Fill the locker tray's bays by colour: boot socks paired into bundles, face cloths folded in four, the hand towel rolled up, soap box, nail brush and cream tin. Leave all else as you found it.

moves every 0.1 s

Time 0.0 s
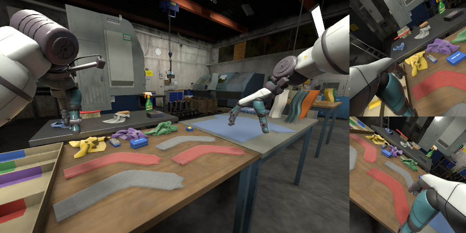C513 R579543392500600500434500575119t521487652i530630654m506630655e625454271 L414531355500600500566500425119t521513652i530370654m506370654e385546257 E459513

hold
E510504
E534514
E568527
E602541
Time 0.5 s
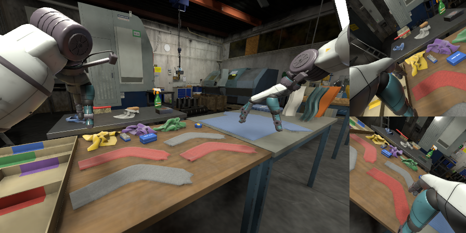C515 R595542383500600500442500582119t521487652i530630654m506630655e629453258 L428530363500600500558500418119t521513652i530370654m506370654e389545268 E465515

E626550
E633553
E621548
E593537
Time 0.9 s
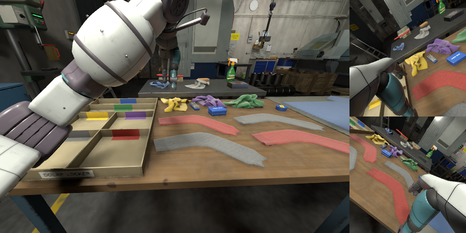C527 R659537316500600500490500600119t521487652i530630654m506630655e627449190 L504525381500600500510500400119t521513652i530370654m506370654e423541318 E494527

E556522
hold
hold
hold
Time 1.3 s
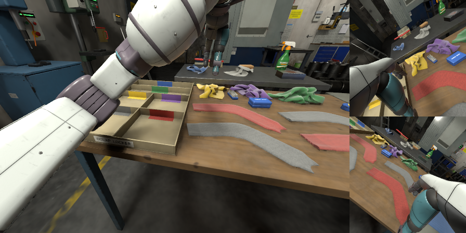C531 R673536283500600500510500600119t521487652i530630654m506630655e617447166 L533523377500600500490500400119t521513652i530370654m506370654e442539331 E505531

hold
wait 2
E496500
E477500
E445500
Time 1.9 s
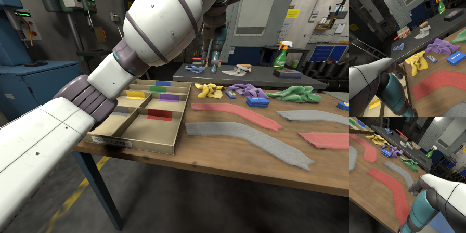C531 R671536290500600500506500600119t521487652i530630654m506630655e620447170 L528523378500600500494500400119t521513652i530370654m506370654e439539329 E503531

E412500
E391500
E390500
E410500
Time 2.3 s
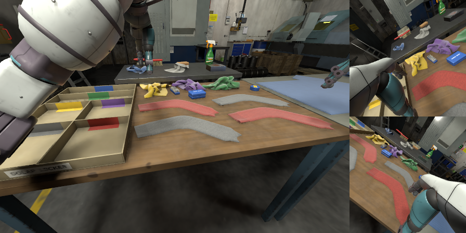C531 R632536354500600500465500594119t521487652i530630654m506630655e633447224 L465523377500600500535500406119t521513652i530370654m506370654e403539296 E480531

hold
hold
hold
hold
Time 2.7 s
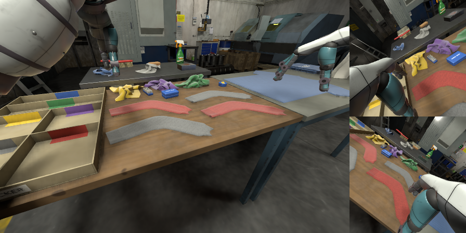C531 R613536371500600500452500588119t521487652i530630654m506630655e632447243 L444523371500600500548500412119t521513652i530370654m506370654e394539282 E472531

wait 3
L500499500
R500497500 L500496500
R500492499e500492499 L501492499e502493499
R501487499e501485499 L501487499e504489497
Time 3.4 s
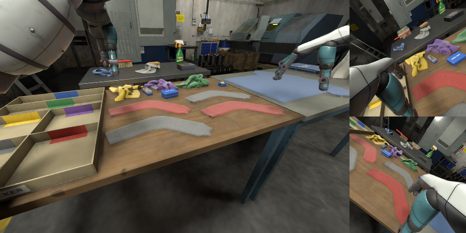C532 R613535371500600500452500588119t521487652i530630654m506630655e632447243 L444523371500600500548500412119t521513652i530370654m506370654e395539282 E472531

R501482499e501479500 L501482499e505485496
R501480499e500476501 L500479499e506483497
R500476500e499473500 L500476499e508481497
R500473500501500500500e498471499 L500472499e509479498
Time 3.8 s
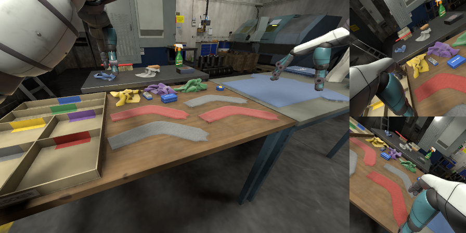C532 R611536374500600500452500588119t521487652i530630654m506630655e630447246 L443523373500600500548500412119t521513652i530370654m506370654e396541284 E472531

R500472500e497471499 L500472500e509478498
R500475500e498473500 L500475500501500501500e507479497
R500478500e500475501 L500479500e506481497
R500478500e500475501 L500478500e506480497
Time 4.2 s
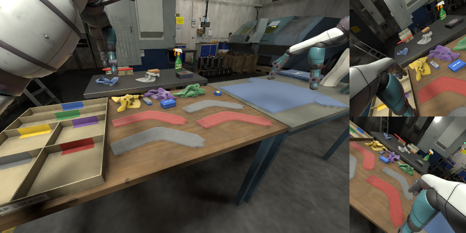C531 R610536377500600501452499588119t521487652i530630654m506630655e628446248 L441524376500600501548501412119t521513652i530370654m506370654e398543286 E472531

R500477500e499475501 L500476500e507478497
R500478500e500476501 L500478500e506479497
R500478500e500477501 L500478500e506480497
R500479500e500477501 L500479501e505480497
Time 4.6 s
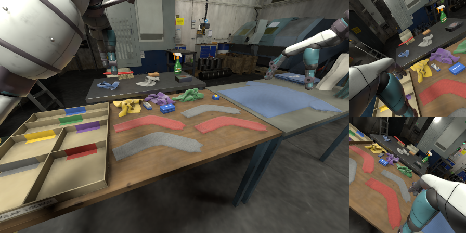C531 R608537379500600501452499588119t521487652i530630654m506630655e626446251 L440524379499600501548501412119t521513652i530370654m506370654e399544287 E472531

R500478500e499477501 L500478501e506480498
R499479500e500478501 L500479500e505480498
R500479500e500478501 L500479500e505481498
R500478500e500478501 L500478500e505480498
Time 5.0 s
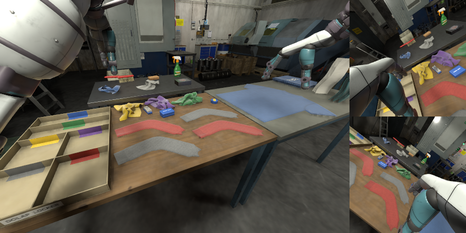C531 R607538382500600501452499588119t521487652i530630654m506630655e625446254 L439525381499600501548501412119t521513652i530370654m506370654e400546289 E472531

R500478501e500478500 L500478500e505480498
R500478501e500479500 L500479500e505480498
R500478500e500479500 L500479500e505481499
R500478500e500479500 L500479500e505480499
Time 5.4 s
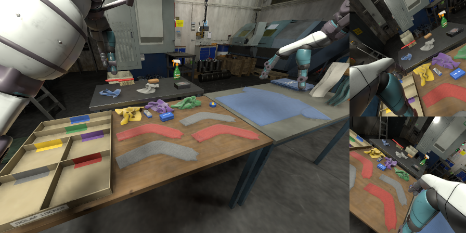C531 R606538384500600501452499588119t521487652i530630654m506630655e624447256 L438525383500600501548501412119t521513652i530370654m506370654e401547290 E472531

R500478500e500479500 L500477500e505479499
R500478500e500479500 L499477500e505479499
R499478500e500479500 L500478500e505480499
R500478500e500478500 L500479500e505480499
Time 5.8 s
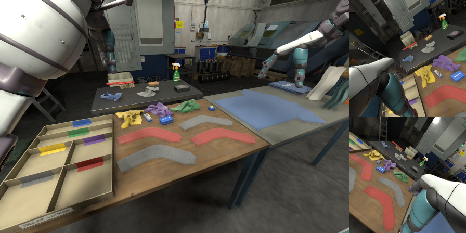C531 R605537386500600501452499588119t521487652i530630654m506630655e623447257 L437525385500600501548501412119t521513652i530370654m506370654e401547291 E472531

R500478500e500478500 L500478500e505479499
R500477500e500478500 L500477500e506479499
R500479500e500478501 L501479500e506480499
R500478500e499477501 L500478500e506480499
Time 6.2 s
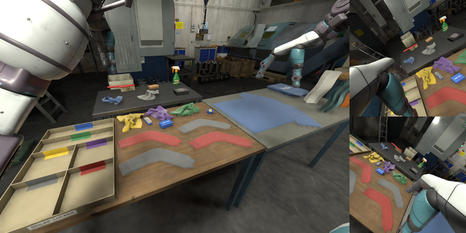C531 R604538388500600501452499588119t521487652i530630654m506630655e622447259 L436525387500600501548501412119t521513652i530370654m506370654e403548293 E472531

R500478500e499477501 L499478500e506480498
R500479500e500477501 L499480500e507481498
R500483500e501477503 L500484501e506483497
R500487501e501480504 L500488501e506487497
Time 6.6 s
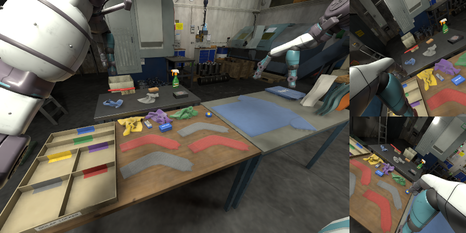C531 R602540390500600501452499588119t521487652i530630654m506630655e620448263 L434527390500600501548501412119t521513652i530370654m506370654e404551295 E472531

R499493501499500500500e500487504 L500494501499500500500e506494499
Re499494503 Le506501501
L500501501
hold
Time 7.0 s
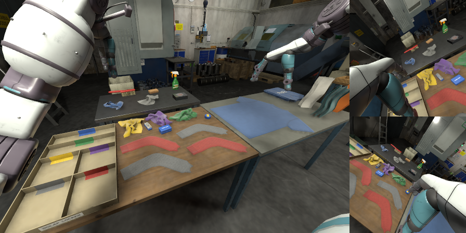C532 R601543392500600500452500588119t521487652i530630654m506630655e619448265 L433530392500600500548500412119t521513652i530370654m506370654e405554296 E472531

hold
hold
hold
hold
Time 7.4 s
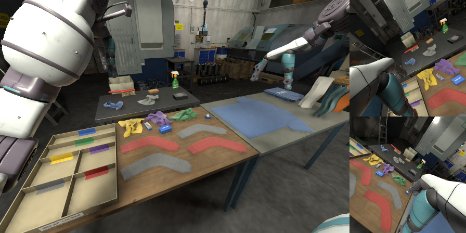C531 R601542392500600500452500588119t521487652i530630654m506630655e619448265 L433530392500600500548500412119t521513652i530370654m506370654e405554296 E472531

B501497499
B502493498
R501500501 B504488497
L503500502500500500500 B505483496
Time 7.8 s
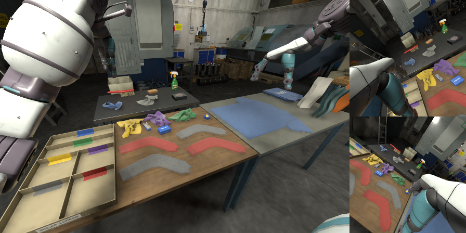C531 R602542392500600500452500588119t521487652i530630654m506630655e620448266 L433530392500600500548500412119t521513652i530370654m506370654e406554296 E472531

B506478495
B507474494
B508471494
B510468493
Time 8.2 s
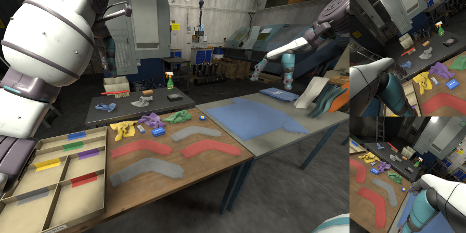C531 R602542392500600500452500588119t521487652i530630654m506630655e619448265 L433530392500600500548500412119t521513652i530370654m506370654e405554296 E472531

B510465492
B511463491
B511461491
B512460490
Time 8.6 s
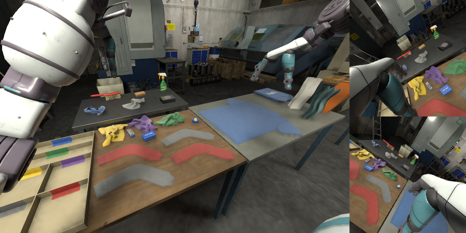C531 R602542392500600500452500588119t521487652i530630654m506630655e619448265 L433530392500600500548500412119t521513652i530370654m506370654e405554296 E472531

B512459490
B512459490
B511460491
B511461491
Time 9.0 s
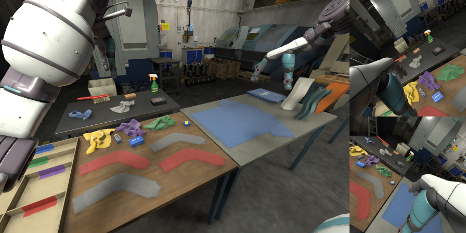C532 R602542392500600500452500588119t521487652i530630654m506630655e619448265 L433530392500600500548500412119t521513652i530370654m506370654e405554296 E472531

B511463491
L499499499 B510465492
B509468493
B508471493
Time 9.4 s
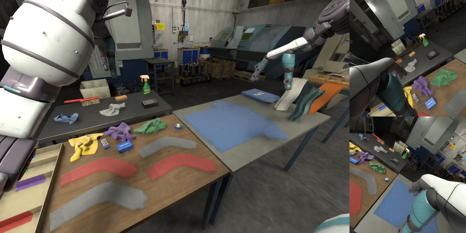C532 R602542392500600500452500588119t521487652i530630654m506630655e619448265 L433530392500600500548500412119t521513652i530370654m506370654e405554296 E472531

B508474494
B506478495
B505483496
B504488497
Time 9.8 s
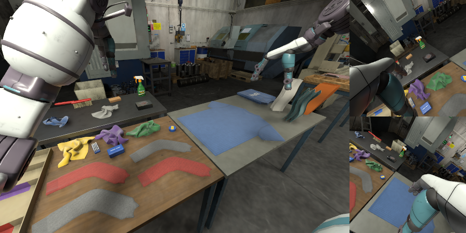C532 R602542392500600500452500588119t521487652i530630654m506630655e619448265 L433530392500600500548500412119t521513652i530370654m506370654e405554295 E472531

B503492498
hold
hold
hold
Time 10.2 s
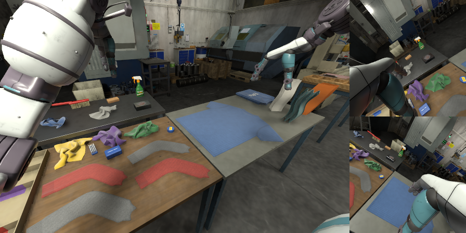C532 R602542392500600500452500588119t521487652i530630654m506630655e619448265 L433530392500600500548500412119t521513652i530370654m506370654e405554296 E472531

hold
hold
hold
E502502
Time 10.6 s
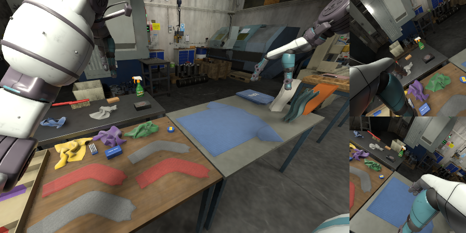C531 R602542392500600500452500588119t521487652i530630654m506630655e619448265 L433530392500600500548500412119t521513652i530370654m506370654e405554296 E472531

E521514
E551534
E583555
E600566
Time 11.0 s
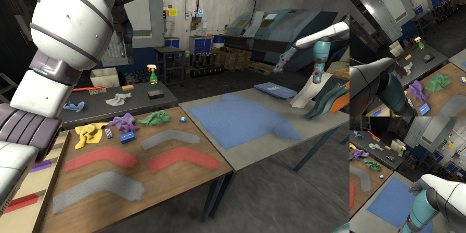C537 R625540375500600500466500594119t521487652i530630654m506630655e623446247 L459528400500600500534500406119t521513652i530370654m506370654e416552310 E480537

E595563
E568545
hold
hold
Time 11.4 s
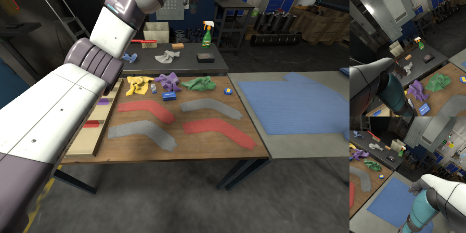C550 R666536328500600500499500600119t521487652i530630654m506630655e622442208 L517523406500600500501500400119t521513652i530370654m506370654e447547335 E499550

hold
hold
hold
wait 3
R500501500501500500500
